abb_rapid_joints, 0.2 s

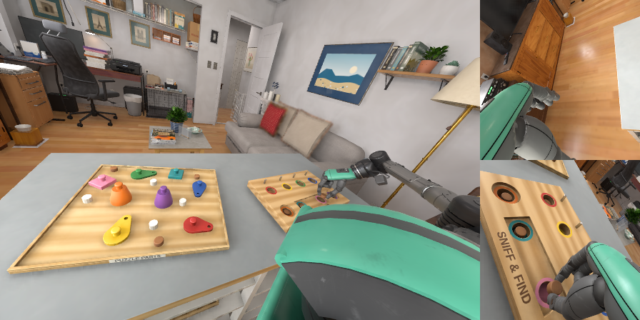R joints 98 130 -93 63 135 -80 -86, 123 -740 57, 1 -1 -100, 98 21 1, 8, tips 15 31 124, 15 63 126, 6 45 62, -10 43 56, -22 42 51. L joints 126 55 -53 109 89 -116 51, 447 220 385, 0 0 -100, -100 0 0, 96, tips 15 12 123, 21 -106 124, 4 -106 125, -13 -107 122, -28 -104 102. Torso joints 150. Base. Head -55 20. Camera 179 -77 414, 43 -77 -47, -79 -57 21
T_ROB_R: MoveAbsJ [97.6,130.4,-92.7,63.2,135.4,-79.5,-85.5], vmax, fine, tool0;
T_ROB_R: g_MoveTo 7.5;
T_ROB_R: Set_thumb [15.1,31.3,124.4];
T_ROB_R: Set_index [15.1,63.0,125.7];
T_ROB_R: Set_middle [6.3,44.7,62.4];
T_ROB_R: Set_ring [-10.1,43.1,55.9];
T_ROB_R: Set_little [-21.7,41.6,51.1];
T_ROB_L: MoveAbsJ [126.5,54.8,-53.2,108.7,88.9,-115.6,50.9], vmax, fine, tool0;
T_ROB_L: g_MoveTo 96.0;
T_ROB_L: Set_thumb [15.1,12.0,123.1];
T_ROB_L: Set_index [21.1,-105.7,124.2];
T_ROB_L: Set_middle [4.0,-106.2,125.3];
T_ROB_L: Set_ring [-12.5,-106.9,121.5];
T_ROB_L: Set_little [-28.1,-104.4,102.2];
Set_torso [150.2];
Set_base [0.0,0.0,0.0];
Set_head [-55.2,20.3];

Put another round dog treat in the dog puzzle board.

T_ROB_R: MoveAbsJ [98.1,130.1,-93.4,62.7,135.4,-79.3,-86.0], vmax, fine, tool0;
T_ROB_R: g_MoveTo 0.0;
T_ROB_R: Set_thumb [15.9,39.6,122.0];
T_ROB_R: Set_index [16.1,54.2,123.4];
T_ROB_R: Set_middle [6.2,44.8,62.4];
T_ROB_R: Set_ring [-10.2,43.4,55.6];
T_ROB_R: Set_little [-21.0,40.8,51.7];
Set_base [-0.1,0.0,0.0];
